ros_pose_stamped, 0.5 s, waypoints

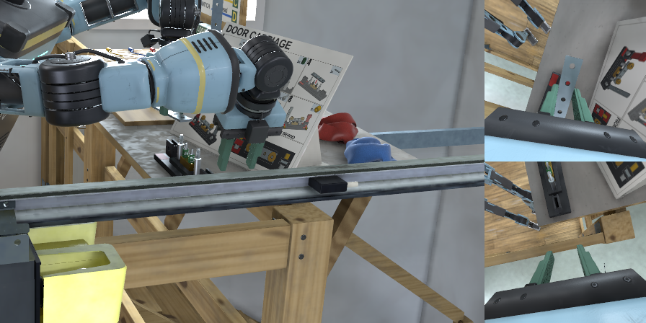R 594 -198 108, -18 33 -93, 88 48 0, 45. L 427 111 110, 0 0 -100, 78 63 0, 27. Base. Camera 674 -1553 555, -5 95 -31, 99 8 8
right_pose: {position: {x: 0.5944, y: -0.1977, z: 0.1082}, orientation: {x: -0.500, y: -0.845, z: -0.098, w: 0.164}}
right_gripper: {position: 0.0451}
left_pose: {position: {x: 0.4273, y: 0.1107, z: 0.1100}, orientation: {x: 0.432, y: 0.902, z: 0.001, w: 0.000}}
left_gripper: {position: 0.0272}
base: {forward: 0.0000, left: 0.0000, turn_left: 0.000}

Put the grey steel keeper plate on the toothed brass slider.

right_pose: {position: {x: 0.5944, y: -0.1977, z: 0.1081}, orientation: {x: -0.500, y: -0.845, z: -0.098, w: 0.164}}
left_pose: {position: {x: 0.4709, y: 0.0175, z: 0.1102}, orientation: {x: 0.498, y: 0.867, z: 0.001, w: 0.000}}
left_gripper: {position: 0.0010}
base: {forward: 0.0000, left: -0.0001, turn_left: 0.000}
